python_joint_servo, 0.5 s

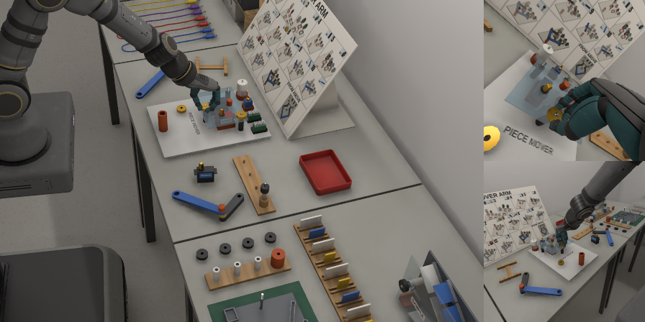R joints -12 22 3 118 -70 12 82, 508 97 63, 0 0 -100, 100 -4 0, 8, tips 13 25 104, 20 50 106, 3 42 104. Torso joints 495. Camera 353 -1158 1134, 14 69 -71, 99 -16 4
arm.servo_j([-0.211, 0.380, 0.046, 2.064, -1.214, 0.202, 1.431])
arm.gripper.move(0.008)
arm.move_thumb(0.013, 0.025, 0.104)
arm.move_index(0.020, 0.050, 0.106)
arm.move_middle(0.003, 0.042, 0.104)
torso.move(0.495)

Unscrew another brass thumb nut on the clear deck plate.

arm.servo_j([0.544, 0.524, 0.757, 2.039, -0.994, 0.149, 0.572])
arm.gripper.move(0.000)
arm.move_thumb(0.014, 0.044, 0.097)
arm.move_index(0.017, 0.033, 0.100)
arm.move_middle(0.004, 0.036, 0.102)
